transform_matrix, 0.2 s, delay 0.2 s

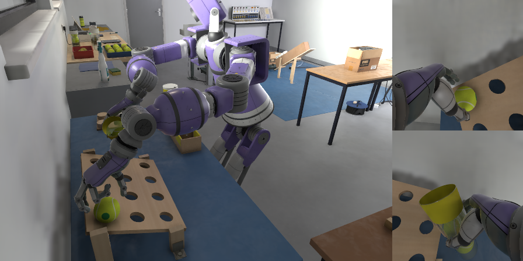R 539 148 188, 5 15 -99, 94 -35 -1, 67, tips 16 6 125, 23 88 126, 6 88 126, -10 43 56. L 635 502 194, 0 0 -100, -99 -16 0, 79, tips 15 0 124, 24 -93 126, 6 -93 126, -10 -40 66. Base. Camera 634 1078 668, -35 -81 -46, -92 40 0
right matrix: 0.343 0.938 0.052 0.539 0.925 -0.347 0.154 0.148 0.163 -0.005 -0.987 0.188; gripper: 0.067; thumb: 0.016 0.006 0.125; index: 0.023 0.088 0.126; middle: 0.006 0.088 0.126; ring: -0.010 0.043 0.056
left matrix: 0.158 -0.987 -0.004 0.635 -0.987 -0.158 -0.001 0.502 0.000 0.004 -1.000 0.194; gripper: 0.079; thumb: 0.015 0.000 0.124; index: 0.024 -0.093 0.126; middle: 0.006 -0.093 0.126; ring: -0.010 -0.040 0.066
base: 0.000 0.000 0.000

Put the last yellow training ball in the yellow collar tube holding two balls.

right matrix: 0.344 0.938 0.052 0.539 0.925 -0.347 0.153 0.148 0.162 -0.005 -0.987 0.189; gripper: 0.053; thumb: 0.019 0.040 0.120; index: 0.023 0.071 0.125; middle: 0.006 0.072 0.122
left matrix: 0.158 -0.987 -0.002 0.635 -0.987 -0.158 0.000 0.502 0.000 0.002 -1.000 0.164; middle: 0.006 -0.094 0.126; ring: -0.010 -0.041 0.066
